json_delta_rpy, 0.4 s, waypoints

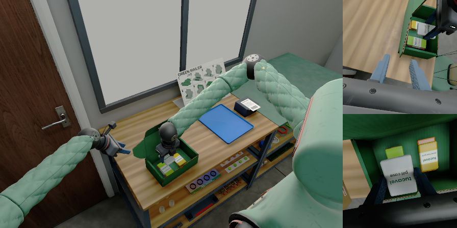R 634 28 115, 10 0 -99, 9 -100 1, 54. L 719 206 220, 3 -65 -76, -100 -7 2, 40. Base. Camera 50 389 1022, 62 -41 -66, -56 -83 0

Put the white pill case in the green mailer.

{"right": {"position": {"x": -1.9, "y": 7.7, "z": -73.1}, "rotation": {"roll": 0.5, "pitch": -0.2, "yaw": -0.6}, "grip": 0.40}, "left": {"position": {"x": -0.2, "y": -1.6, "z": 0.4}, "rotation": {"roll": 0.1, "pitch": 0.0, "yaw": 0.0}}}
